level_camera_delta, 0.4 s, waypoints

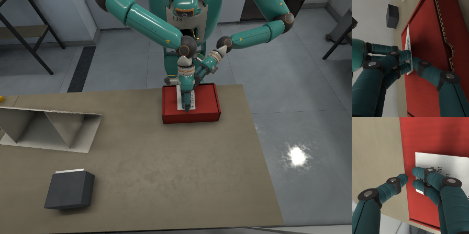R 22 591 403, 1 93 -37, -3 37 93, 6, tips 0 -12 145, 12 11 147, -12 11 147. L 46 582 504, -64 36 -67, 12 92 38, 0, tips 0 8 144, 12 -6 146, -12 -5 146. Base. Camera 1491, -3 86 51, 100 4 0

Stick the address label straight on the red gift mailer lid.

R500506500t500500500i500500500m500500500 L500501500500500500500t500491496i500505498m500508496 B500500500
